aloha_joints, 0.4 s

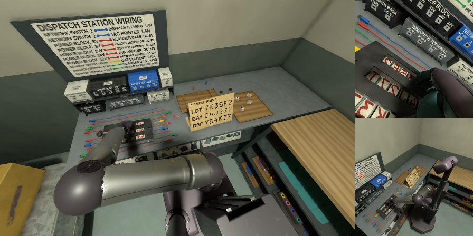R joints -84 61 -50 102 46 13 25, 477 336 51, 2 4 -100, 99 -10 1, 72, tips 15 6 125, 21 92 126, 4 93 125, -12 93 121, -27 89 109. Torso joints 758. Base. Camera 9 134 772, 54 -18 -82, -32 -95 0
[-1.468, 1.065, -0.879, 1.776, 0.797, 0.219, 0.433, 0.75, 0.015, 0.006, 0.125, 0.021, 0.092, 0.126, 0.004, 0.093, 0.125, -0.012, 0.093, 0.121, -0.027, 0.089, 0.109, 0.758, 0.000, 0.000, 0.000]

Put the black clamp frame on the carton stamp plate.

[-1.468, 1.064, -0.881, 1.775, 0.795, 0.222, 0.433, 0.83, 0.015, 0.001, 0.125, 0.021, 0.097, 0.126, 0.004, 0.098, 0.125, -0.012, 0.098, 0.121, -0.027, 0.092, 0.108, 0.758, 0.000, 0.000, 0.000]
